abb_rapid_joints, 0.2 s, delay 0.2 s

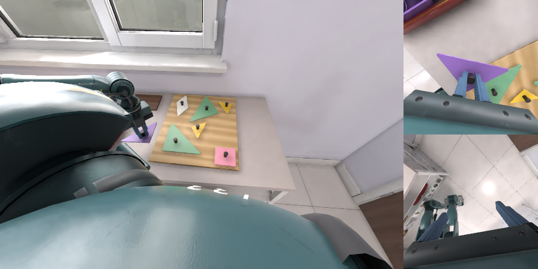R joints 49 91 -19 125 -71 114 -142, 287 -385 310, 0 0 -100, 0 -100 0, 110. L joints 85 114 -103 128 -100 74 -83, 224 464 89, 0 0 -100, 99 -15 0, 16. Torso joints 342. Base. Head 40 50. Camera 88 50 526, 49 41 -77, 64 -77 0
T_ROB_R: MoveAbsJ [49.4,91.3,-19.5,125.1,-71.0,113.5,-141.7], vmax, fine, tool0;
T_ROB_R: g_MoveTo 110.0;
T_ROB_L: MoveAbsJ [84.5,113.9,-103.5,128.0,-100.0,74.3,-83.4], vmax, fine, tool0;
T_ROB_L: g_MoveTo 16.3;
Set_torso [342.1];
Set_base [0.0,0.0,0.0];
Set_head [40.0,50.0];

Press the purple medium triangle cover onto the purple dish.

T_ROB_R: MoveAbsJ [49.6,91.0,-19.3,124.9,-71.0,114.1,-141.5], vmax, fine, tool0;
T_ROB_L: MoveAbsJ [82.7,127.0,-103.2,126.3,-98.4,72.4,-101.4], vmax, fine, tool0;
T_ROB_L: g_MoveTo 0.0;
Set_torso [340.9];
Set_base [-0.1,0.1,0.0];
